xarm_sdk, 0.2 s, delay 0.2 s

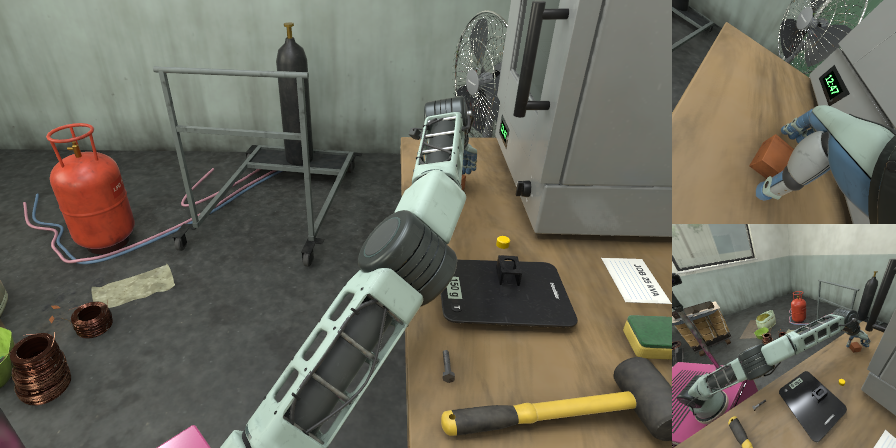R 1103 229 35, 0 0 -100, 96 28 0, 69, tips 12 -2 105, 17 80 107, 3 81 105, -11 82 102, -23 81 90. Camera 210 -440 626, 52 65 -55, 77 -64 -3
arm.set_servo_cartesian([1102.7, 229.4, 34.9, -179.9, -0.2, 106.5])
arm.set_gripper_position(732)
arm.move_thumb(12.3, -1.7, 104.9)
arm.move_index(17.2, 79.9, 106.9)
arm.move_middle(3.3, 80.9, 105.3)
arm.move_ring(-10.6, 81.7, 102.3)
arm.move_little(-23.0, 80.6, 89.5)

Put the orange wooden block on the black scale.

arm.set_servo_cartesian([1102.5, 229.1, 23.6, -179.9, 0.0, 106.7])
arm.set_gripper_position(727)
arm.move_thumb(12.4, -0.8, 104.8)
arm.move_index(17.4, 82.8, 105.3)
arm.move_middle(3.3, 79.0, 105.3)
arm.move_ring(-10.6, 79.6, 102.3)
arm.move_little(-23.1, 79.2, 90.5)
